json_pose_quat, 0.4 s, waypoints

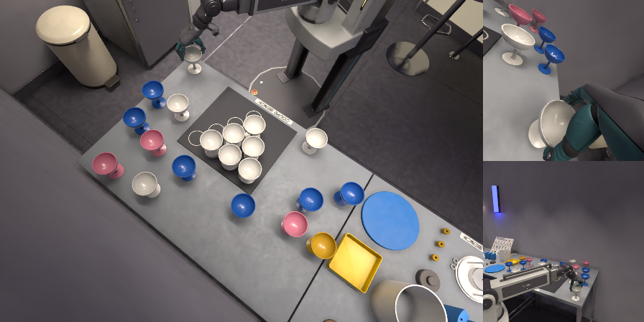R 661 -85 97, 0 0 -100, 99 -14 0, 83, tips 15 -3 122, 24 95 122, 6 94 123, -9 31 78, -19 32 70. Base. Camera 940 718 981, -22 -27 -94, -85 52 5
{"arm": {"position": [0.661, -0.085, 0.097], "rotation": [0.001, -0.756, -0.654, -0.002], "gripper": 0.083, "thumb": [0.015, -0.003, 0.122], "index": [0.024, 0.095, 0.122], "middle": [0.006, 0.094, 0.123], "ring": [-0.009, 0.031, 0.078], "little": [-0.019, 0.032, 0.070]}, "base": [0.000, 0.000, 0.000]}

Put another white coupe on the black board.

{"arm": {"position": [0.661, -0.075, 0.119], "rotation": [0.001, -0.756, -0.654, -0.001], "gripper": 0.066, "thumb": [0.016, 0.009, 0.123], "index": [0.024, 0.083, 0.123], "middle": [0.006, 0.090, 0.123], "ring": [-0.009, 0.030, 0.072], "little": [-0.016, 0.031, 0.064]}}
